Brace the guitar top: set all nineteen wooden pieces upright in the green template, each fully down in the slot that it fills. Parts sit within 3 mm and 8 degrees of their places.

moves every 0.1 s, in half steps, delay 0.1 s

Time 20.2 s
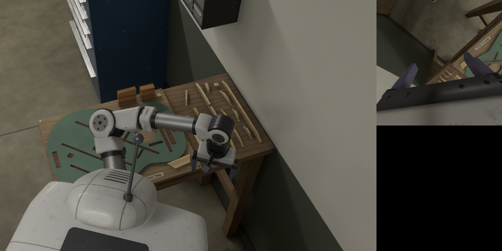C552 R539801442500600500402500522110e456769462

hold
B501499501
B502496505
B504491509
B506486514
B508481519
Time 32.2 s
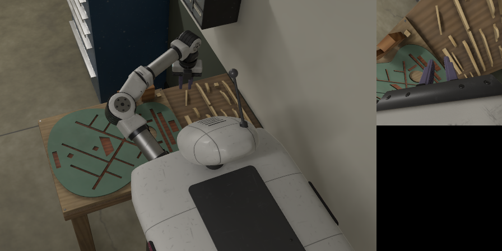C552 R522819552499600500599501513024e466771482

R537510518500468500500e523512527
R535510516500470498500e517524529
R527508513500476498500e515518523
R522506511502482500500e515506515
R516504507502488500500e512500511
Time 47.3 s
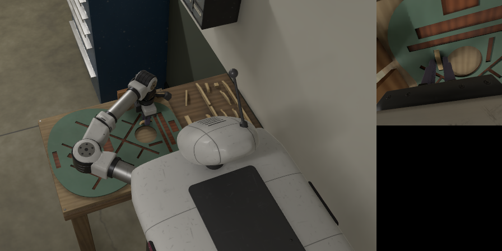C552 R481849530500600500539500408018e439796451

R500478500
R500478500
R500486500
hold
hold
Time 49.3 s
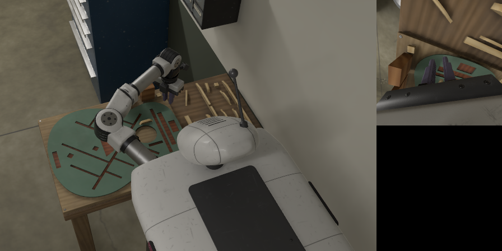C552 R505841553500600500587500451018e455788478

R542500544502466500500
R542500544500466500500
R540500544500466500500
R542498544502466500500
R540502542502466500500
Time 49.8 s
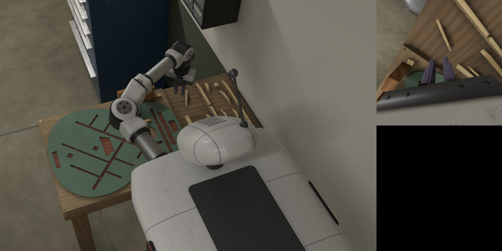C552 R518841566500600500599500485018e467787490

R535514535500472500500
R527528527500478500500
R515538517502486500500
R506538506
R502528500
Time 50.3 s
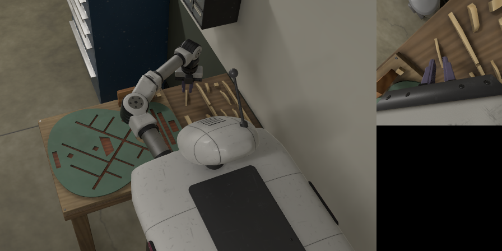C552 R523848571500600501600500499018e473790495

R500518500
hold
hold
R500500500
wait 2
R500502498
R500506496498500500500
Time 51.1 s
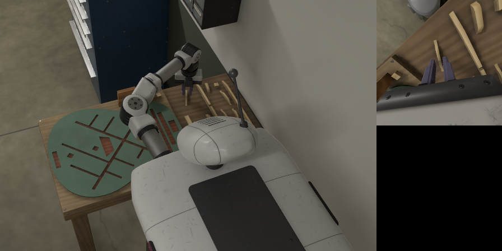C552 R523850571500600501600500499018e473791495

R498510496
R498510498
R500510500
R500510500
R500510500
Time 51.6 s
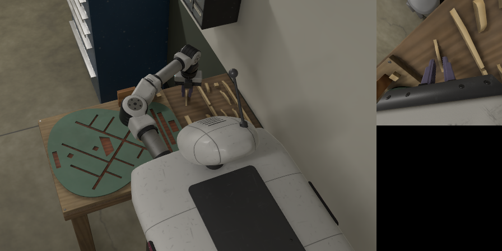C552 R523853571500600500600500499018e472792495

R500510498
R500510498
R500510500
R500508500
hold
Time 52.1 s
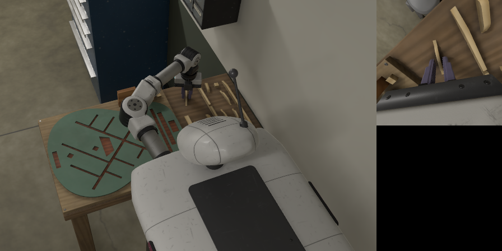C552 R523855570500600500600500499018e472793495

hold
R500500500500500500482
hold
hold
hold
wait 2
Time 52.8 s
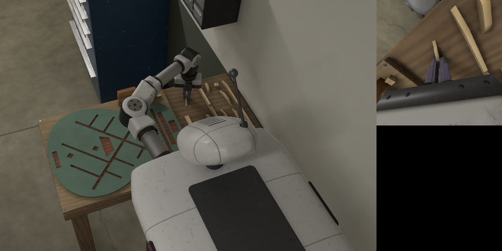C552 R523856570500600500600500499006e472794495

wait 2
R500494500
R500486500
R500472500
R498462500
R496450498
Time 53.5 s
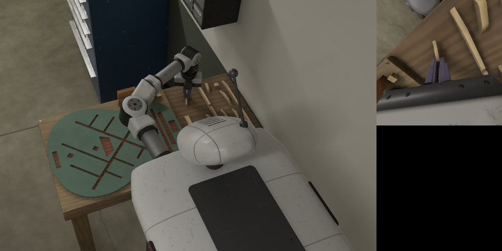C552 R523851570500600500600500499006e472791495

R490444492500502500500
R475452467500504500500
R460466446500506500500
R447484434500508500500e438494443
R443496432498510500500
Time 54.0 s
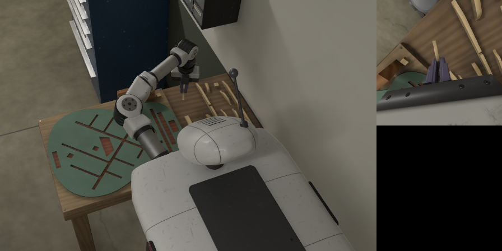C552 R514840560500600501600500495006e463785486

R439502431498510500500
R435500435498510500500
R428498443498510500500
R426500451500510500500
R422502457500510500500
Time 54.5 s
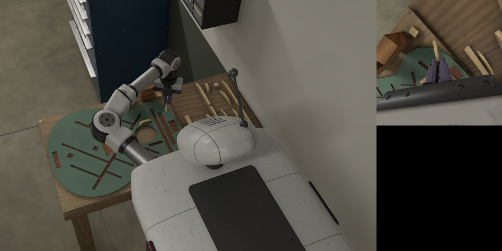C552 R498839546500600500599500486006e448786467

R418502460498512500500
R415500464498512500500
R415500466500512500500
R413500466500512500500
R413500466500510502500
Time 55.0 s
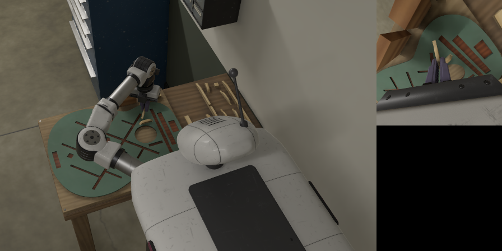C552 R475840536500600500597500475006e440787451

R415500466500510502500
R417500468500512500500
R419500469500512500500
R423502469500510500500
R437514475500508500500
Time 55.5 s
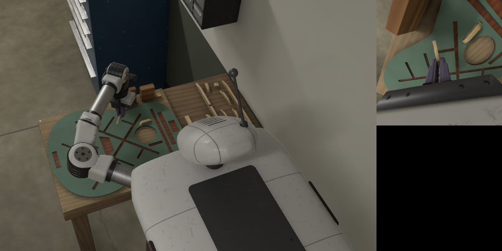C552 R451840526500600500593500465006e437789438

R455526482500506500500
R474534491e494524490
R490534498e496524498
R498526500
R500516500
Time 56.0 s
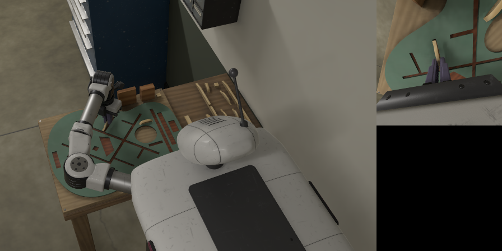C552 R444848524500600500592500462006e435795435

hold
R500502500
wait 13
R500500498
hold
R500502498
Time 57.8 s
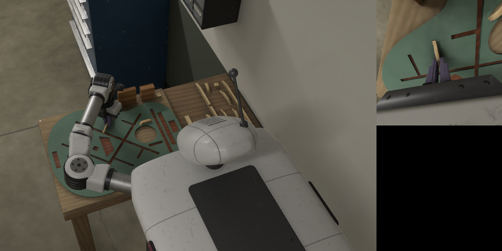C552 R444848524500600500593500462006e435795434

hold
R500504500
R500504500
R500504500
R500504500
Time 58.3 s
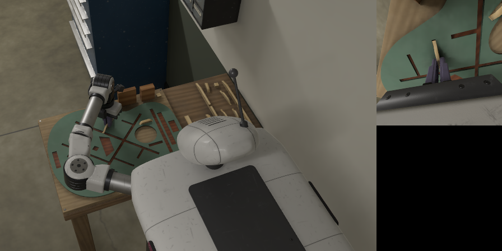C552 R444849524500600500593500462006e435795434

R500506500
R500500500
hold
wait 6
R500502502
hold
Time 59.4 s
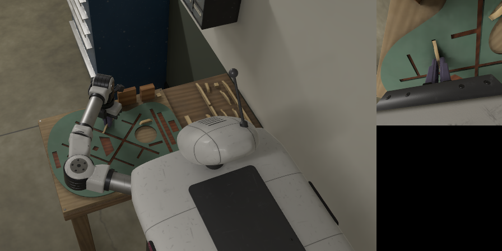C552 R444849524500600500593500462006e435795434

hold
R500504500
hold
R500502500
R500502500
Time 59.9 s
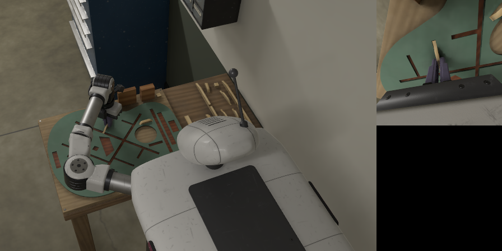C552 R444850524500600500593500462006e435796434

R500504500
R500504500
R500504500
hold
R500504500
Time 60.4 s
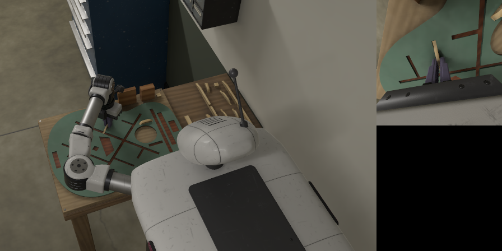C552 R444850524500600500593500462006e435796434

R500506500500500500500
R500500500
hold
hold
hold
hold
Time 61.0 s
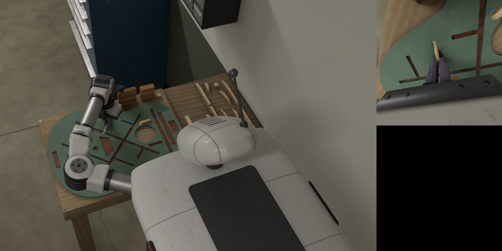C552 R444850524500600500593500462006e435796434

hold
R500500500500500500515
R500500500500500500509
hold
hold
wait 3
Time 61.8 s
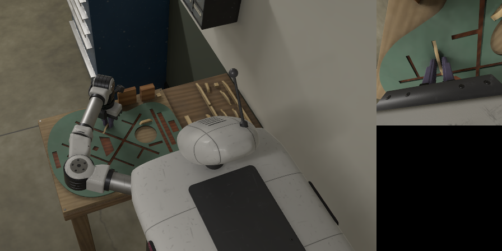C552 R444850524500600500593500462015e435796434

hold
R498492500
R500482500
R502470500
R506462500500498500500
R526464503500492500500
R550472504500486500500
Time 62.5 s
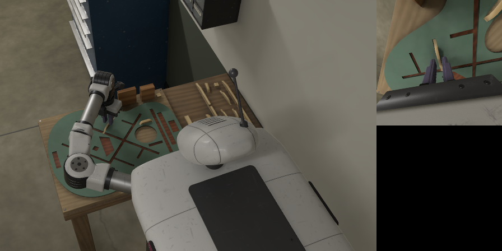C552 R446843524500600500593500464015e436792435

R574484505500482500500
R586494506500478500500
R592500508500476500500
R594502508500476500500
R594502506500476500500
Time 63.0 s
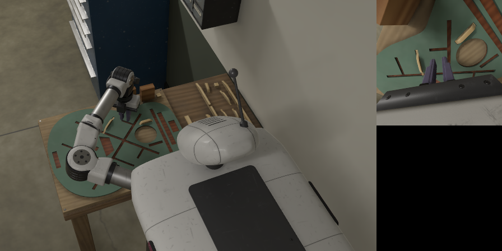C552 R469841525499600500599501484015e438787441

R592500506500474498500
R592500506500474498500
R594500504500476500500
R594500502500478500500
R592500500500478498500
